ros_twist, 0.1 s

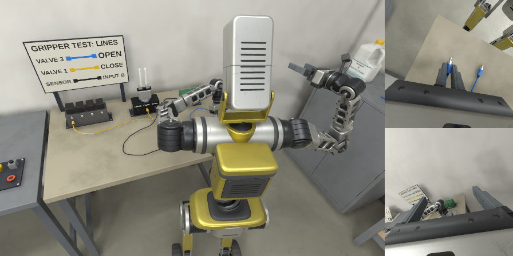R 299 -299 451, 88 47 -7, 45 -86 -24, 110. L 388 -63 67, -35 -22 -91, -51 86 -1, 11. Base. Camera -490 242 860, 72 -12 -68, -10 -99 7

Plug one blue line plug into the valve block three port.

right_twist: {linear: {x: 0.000, y: 0.000, z: 0.000}, angular: {x: 0.00, y: 0.00, z: 0.00}}
right_gripper: {position: 0.110}
left_twist: {linear: {x: 0.003, y: 0.234, z: 0.008}, angular: {x: -0.07, y: -0.05, z: 1.08}}
left_gripper: {position: 0.000}
cmd_vel: {linear: {x: 0.000, y: 0.000}, angular: {z: 0.00}}
